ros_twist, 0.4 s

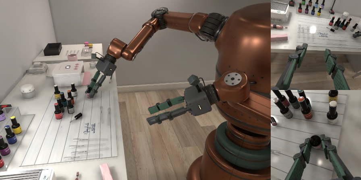R 433 -695 31, 61 -18 -77, -29 -96 0, 28. L 523 -256 129, 44 -77 -47, -87 -50 0, 50. Camera 1014 41 532, -70 -54 -48, -61 79 0

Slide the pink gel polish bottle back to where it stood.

right_twist: {linear: {x: 0.001, y: -0.001, z: 0.000}, angular: {x: 0.00, y: 0.00, z: 0.00}}
right_gripper: {position: 0.050}
left_twist: {linear: {x: 0.000, y: 0.000, z: 0.000}, angular: {x: 0.00, y: 0.00, z: 0.00}}
left_gripper: {position: 0.050}
